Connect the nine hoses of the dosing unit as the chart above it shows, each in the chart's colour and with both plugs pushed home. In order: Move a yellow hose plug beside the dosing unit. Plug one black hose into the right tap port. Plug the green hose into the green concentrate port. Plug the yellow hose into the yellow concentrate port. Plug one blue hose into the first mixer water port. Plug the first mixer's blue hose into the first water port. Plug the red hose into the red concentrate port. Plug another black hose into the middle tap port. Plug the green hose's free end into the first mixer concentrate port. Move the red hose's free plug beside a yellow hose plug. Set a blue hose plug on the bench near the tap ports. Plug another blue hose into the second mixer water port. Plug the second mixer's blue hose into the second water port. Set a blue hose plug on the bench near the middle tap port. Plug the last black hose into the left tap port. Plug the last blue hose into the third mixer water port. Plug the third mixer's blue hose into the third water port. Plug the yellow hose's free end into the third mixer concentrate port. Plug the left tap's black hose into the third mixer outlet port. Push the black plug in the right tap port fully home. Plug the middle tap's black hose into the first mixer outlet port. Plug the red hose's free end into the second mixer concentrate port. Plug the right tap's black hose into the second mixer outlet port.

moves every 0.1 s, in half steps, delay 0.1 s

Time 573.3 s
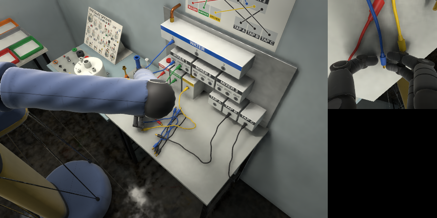C553 R454788444490599496478493403018t500479658i515519660m485519660e487637364

R502506498498498500500
R500508498
R498510498
R498496500i500501501
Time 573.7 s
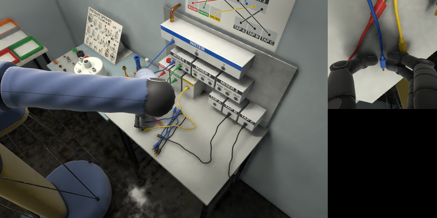C553 R455789444489599494480492402018t500479658i515519659m485519660e487638366

hold
hold
hold
hold
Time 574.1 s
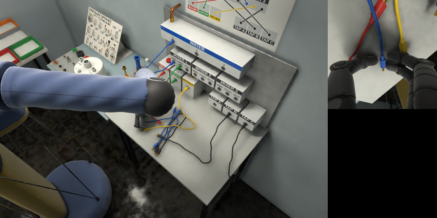C553 R455789444489599493480491402018t500479658i515519660m485519660e487638366

hold
hold
hold
Rt500504500i500496500m500496500
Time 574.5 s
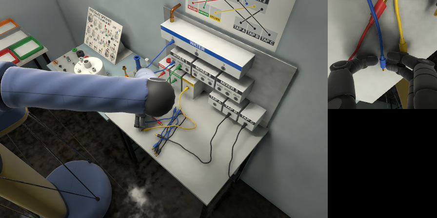C553 R455789444489599494480492402018t500479658i515519660m485519660e487638366

Rt500505500i500495500m500495500
Rt500505500i500495500
Rt500504500i500495500m500501500
Rt500498500i500495500m500501500
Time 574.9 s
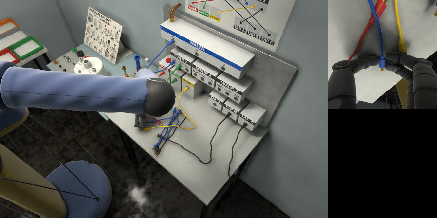C553 R455789443489599494480492402010t500483658i515515660m485516660e487638366

R496498498i500495500
R496500498i500495500
Rt500501500i500500499
Rt500503499i500500499m500498499
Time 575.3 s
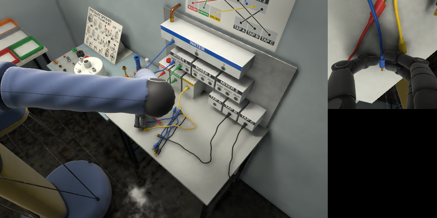C553 R455789443489599494480492402010t500481658i515510660m485517660e487638365

Rt500504499i500500499m500497499
Ri500498499
R498500500t500503499
hold
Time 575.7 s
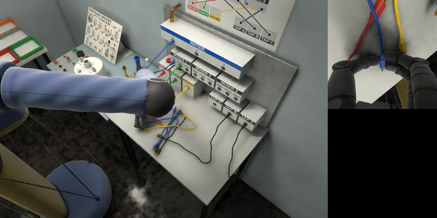C553 R455789443489599494480492402008t500483658i515511660m485516660e487638366

hold
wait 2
R498496500t500505498i500496498m500496498
R498494502m500495498
R498488502t500506497i500495498
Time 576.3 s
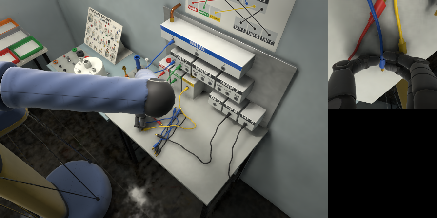C553 R455789443489599494480492402007t500484658i515510659m485516660e487638366

R496484500t500506497m500494498
R496484498t500507497i500494498
R498490500i500494497m500494497
Rt500508496i500493497m500493497
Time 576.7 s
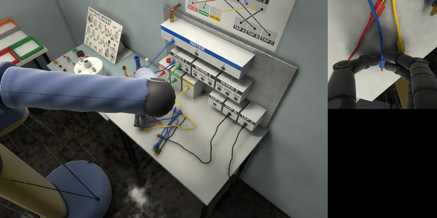C553 R455787443489599494480492402006t500484658i515510660m485516660e487637365

R498496502
hold
hold
R498490498500502500500
R500482496502504500500
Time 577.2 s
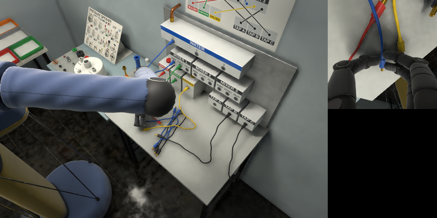C553 R455786443489599494480492402006t500484658i515510660m485515660e487637365

R502472496502508498500
R502464496502512498500
R506454496504514500500
R508446494504518500500
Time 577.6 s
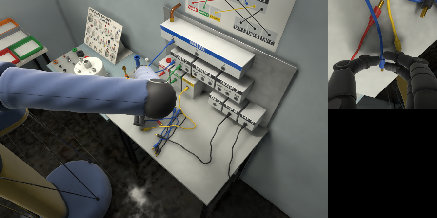C553 R456781443490599496475493404006t500484658i515510660m485515660e488634361

R510444492502522498500
R512446494502524498500e501472464
R514450494502524500500
R514454496502524500500
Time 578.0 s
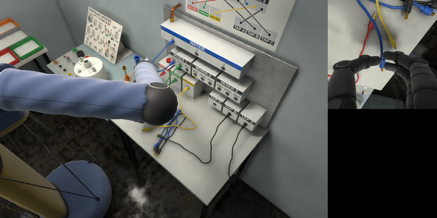C553 R459770441490600500460496408006t500484658i515510660m485515660e488628352

R514458494500526500500
R514456494500526498500
R514456494502526498500
R514456494502524498500
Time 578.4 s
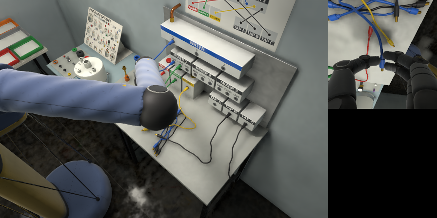C553 R462761440491600503444497417006t500484658i515510660m485515660e488624345

R516456494500524500500
R514458494500526500500
R512458492500526498500e497478474
R512458492500524498500
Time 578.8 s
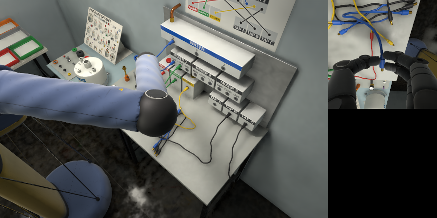C553 R466753439492600506429499429006t500484658i515510660m485515660e487620338

R512460494500522498500
R508468496500518500500
R508474498500514500500
R506482498500510500500
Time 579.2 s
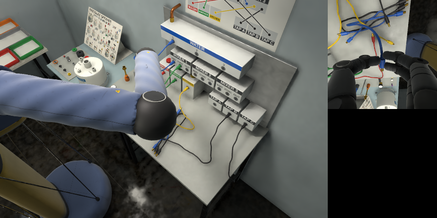C553 R469745437494600507419500442006t500484658i515510660m485515660e487617334

R500490498
hold
R496496500
hold
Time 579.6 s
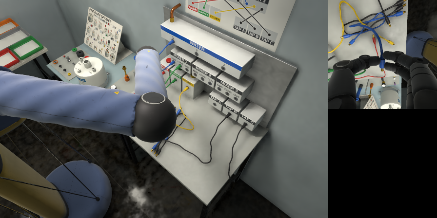C553 R470743437494600508416500445006t500484658i515510660m485515660e487616332

hold
hold
hold
R502494502
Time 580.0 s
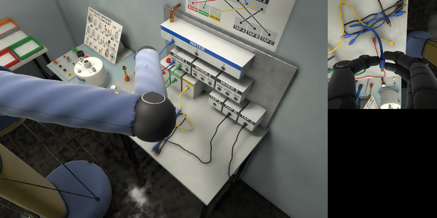C553 R470743437494600508416500445006t500484658i515510660m485515660e487616332

R510490504
R518486506500502498500
R524482506
R530476507
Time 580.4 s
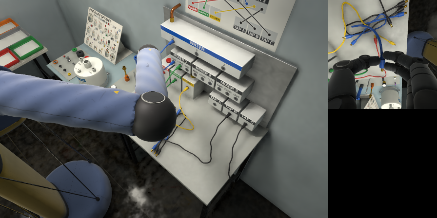C553 R472742437495600508416500445006t500484659i515510660m485515660e487615332

R534474509
R536472511
R536472511e502482506
R536472509
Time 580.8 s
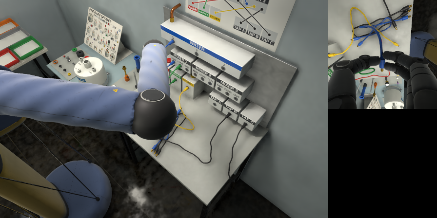C553 R480737439495600508416500446006t500484659i515510660m485515660e487613332

R536472509498500498500
R536470509498502498500
R534470509500504498500
R534468509
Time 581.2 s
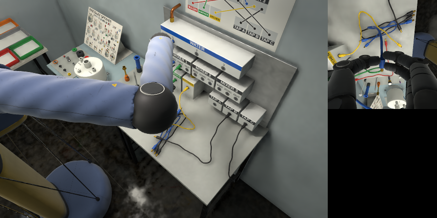C553 R488732441495600507416500446006t500484659i515510660m485515660e487609334

R534466507500504498500
R532464507
R532466509498504500500
R530466511500506500500
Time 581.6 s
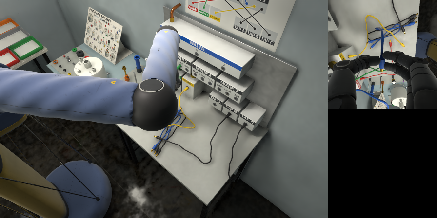C553 R496725443496600508414501448006t500484659i515510660m485515660e487606335

R530464511500506498500
R530462509500504498500
R530464509498504500500e502482516
R524468508498504500500
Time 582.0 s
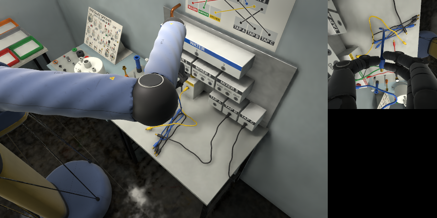C553 R503719445497600508412501452006t500484659i515510661m485515660e488604336

R522470508500504498500
R516476506e502484508
R508486504
R502490504
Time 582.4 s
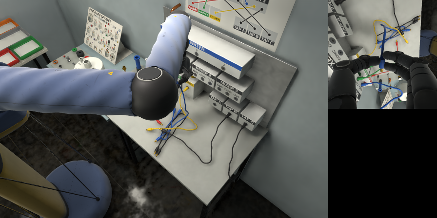C553 R509713447497600508411501454006t500484659i515510661m485515660e488600338

R500496500498502500500
hold
hold
hold
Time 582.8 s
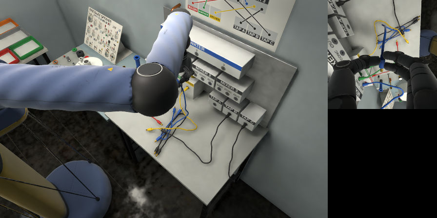C553 R510713447496600507411500455006t500484659i515510661m485515660e488599339

hold
hold
R494492500
R494486500e500492498
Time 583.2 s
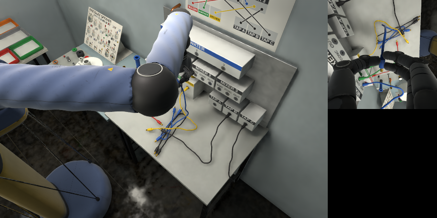C553 R510712447497600507411500455006t500484659i515510661m485515660e488599339

R492478498e498482496
R490472496e498474494
R488466492500498500500e496468492
R488458492
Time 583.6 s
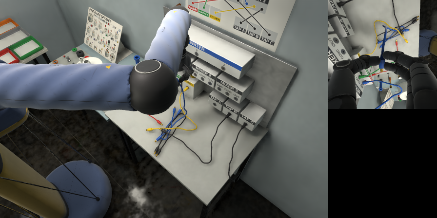C553 R509709446497600508411501455006t500484659i515510661m485515660e488595338

R488458490500500500500
R488454492e494478488
R486458492e494468492
R486456494e494460496
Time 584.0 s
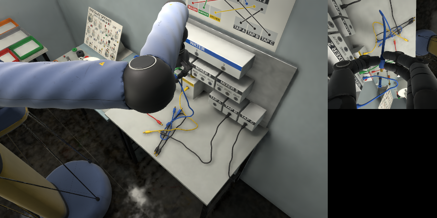C553 R507701444497600508411501454006t500484659i515510661m485515660e486589335

R488454494
R486458494500502502500
R488458492e494484488
R488460490500502500500e492468490
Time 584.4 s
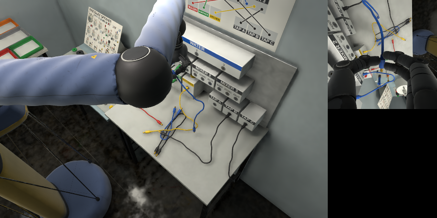C553 R505692443497600509411501455006t500484659i515510661m485515660e485583333

R488458490498502500500e490460494
R488456492498504500500
R488456494e492480492
R488456496
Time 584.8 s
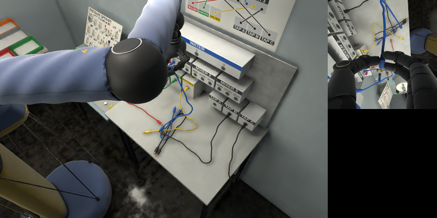C553 R503684441497600508410501456006t500484659i515510661m485515660e483575331

R490462496500502500500
R490468494
R492478496e496486496
R494484498
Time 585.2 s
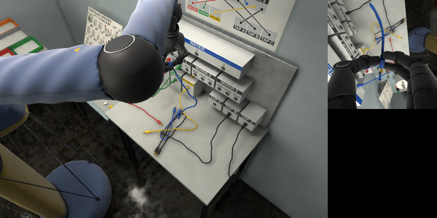C553 R501676440497600509409501458006t500484659i515510661m485515660e481572328

R494490500498502500500e498488502
hold
hold
hold
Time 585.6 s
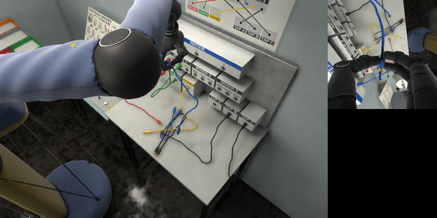C553 R501675440497600508409501459006t500484659i515510661m485515660e481569328

hold
hold
hold
R494496500
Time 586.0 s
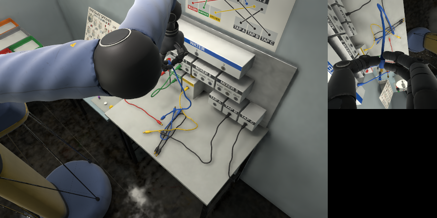C553 R501675439497600508409501459006t500484659i515510661m485515660e481569328

hold
hold
hold
hold
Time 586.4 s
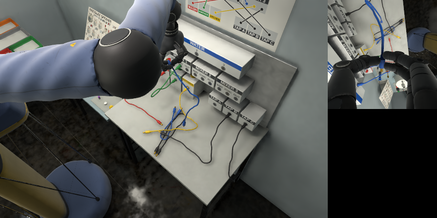C553 R501675439497600508409500459006t500484659i515510661m485515660e481569328

hold
hold
hold
hold
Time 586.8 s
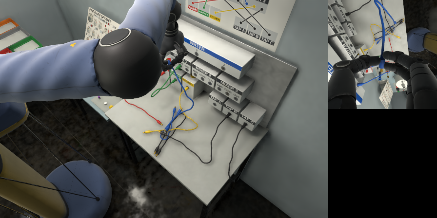C553 R501675439497600508409500459006t500484659i515510661m485515660e481569328

hold
hold
hold
hold
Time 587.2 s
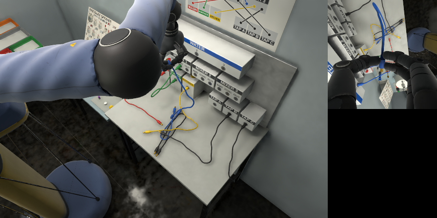C553 R501675439497600508409500459006t500484659i515510661m485515660e481569328

hold
hold
hold
hold
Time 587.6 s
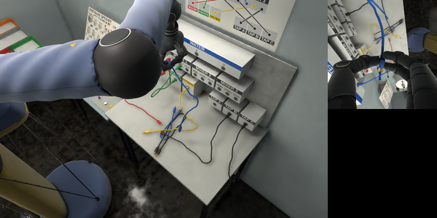C553 R501675439497600508409500459006t500484659i515510661m485515660e481569328

hold
hold
hold
hold
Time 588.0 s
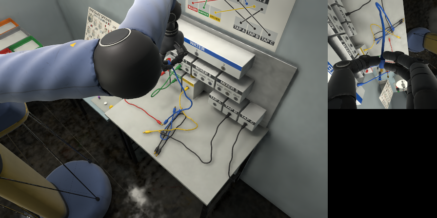C553 R501675439497600508409500459006t500484659i515510661m485515660e481569328

hold
hold
hold
hold
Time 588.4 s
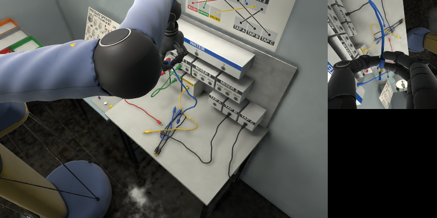C553 R501675439497600508409500459006t500484659i515510661m485515660e481569328

hold
hold
hold
hold
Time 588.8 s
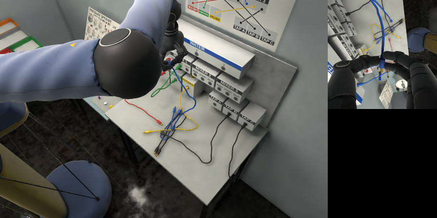C553 R501675439497600508409500459006t500484659i515510661m485515660e481569328

hold
hold
hold
hold
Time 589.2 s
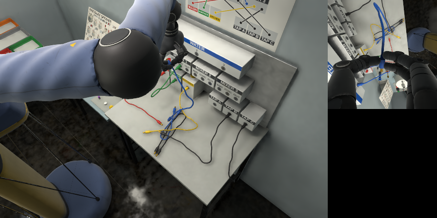C553 R501675439497600508409500459006t500484659i515510661m485515660e481569328

hold
hold
hold
hold
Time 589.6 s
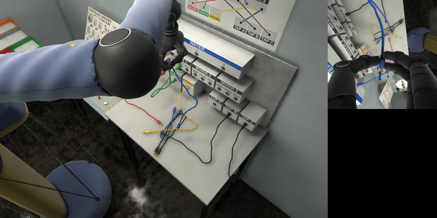C553 R501675439497600508409500459006t500484659i515510661m485515660e481569328

hold
hold
hold
hold
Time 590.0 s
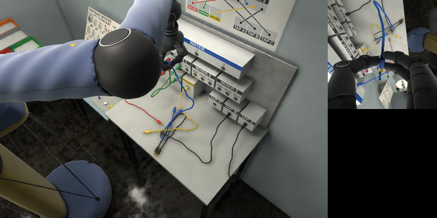C553 R501675439497600508409500459006t500484659i515510661m485515660e481569328

hold
hold
hold
hold
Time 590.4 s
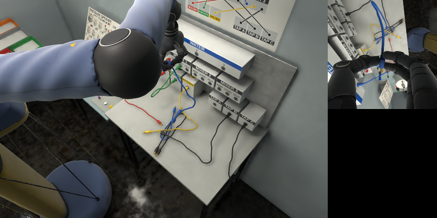C553 R501675439497600508409500459006t500484659i515510661m485515660e481569328

hold
hold
hold
hold
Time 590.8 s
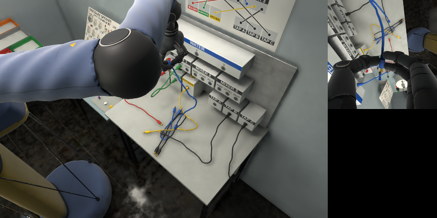C553 R501675439497600508409500459006t500484659i515510661m485515660e481569328

hold
hold
hold
hold
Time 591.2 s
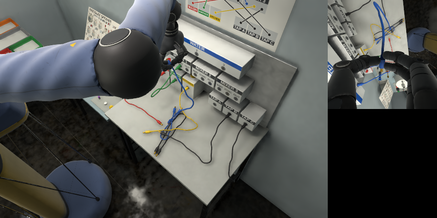C553 R501675439497600508409500459006t500484659i515510661m485515660e481569328

hold
hold
hold
hold
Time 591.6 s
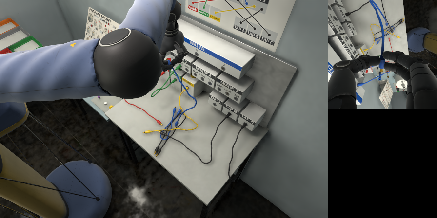C553 R501675439497600508409500459006t500484659i515510661m485515660e481569328

hold
hold
hold
hold
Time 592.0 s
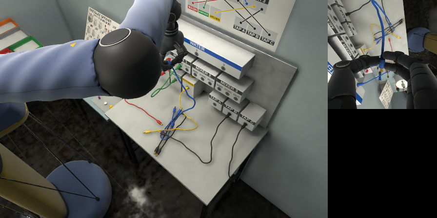C553 R501675439497600508409500459006t500484659i515510661m485515660e481569328

hold
hold
hold
hold
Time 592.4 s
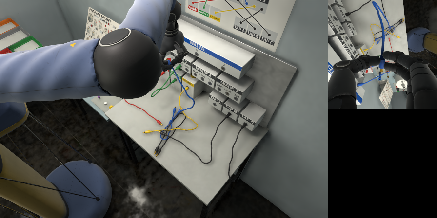C553 R501675439497600508409500459006t500484659i515510661m485515660e481569328

hold
hold
hold
hold
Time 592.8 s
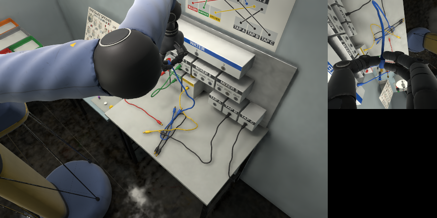C553 R501675439497600508409500459006t500484659i515510661m485515660e481569328

hold
hold
hold
hold
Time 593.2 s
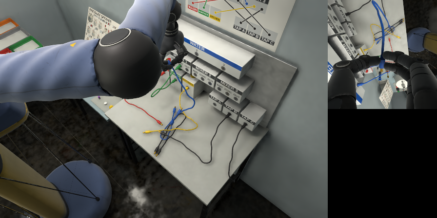C553 R501675439497600508409500459006t500484659i515510661m485515660e481569328

hold
hold
hold
hold
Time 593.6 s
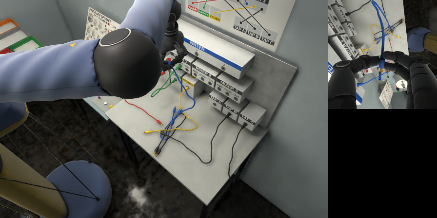C553 R501675439497600508409500459006t500484659i515510661m485515660e481569328

hold
hold
R498498498500498500500
R500500496500494500500
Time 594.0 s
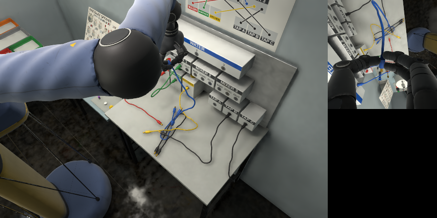C553 R501675439497600508409500458006t500484659i515510661m485515660e481569328

R502500494500492500500
R504500494500490500500
R506502492500486500500
R508504490500484500500
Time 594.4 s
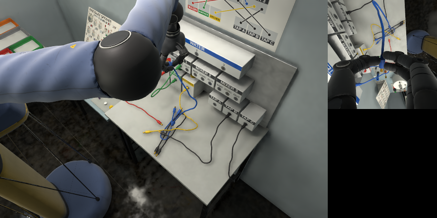C553 R502676438496600508412500452006t500484659i515510661m485515660e480570328

R510506486500480500500
R512508486500478500500
R514510486500478498500
R514510486500478498500
